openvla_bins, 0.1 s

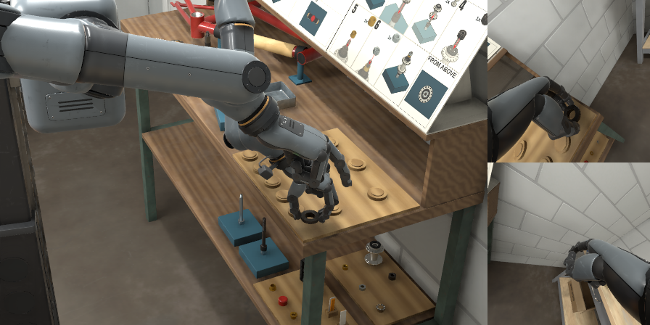R 96 36 1260, 9 83 55, 99 -1 -15, 0, tips 35 77 95, 30 110 121, 6 40 65, -13 38 60. L 142 108 1717, -1 83 55, -100 -2 1, 34, tips 17 -19 124, 26 -70 125, 6 -69 124, -13 -42 58. Base. Camera 1094, 0 -83 -56

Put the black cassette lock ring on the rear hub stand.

128 128 128 128 128 128 0 128 128 128 128 128 128 128 128 128 128 128 128 127 123 129 128 125 126 50 128 128 128 128 128 128 128 128 128 128 128 128 128 128 128
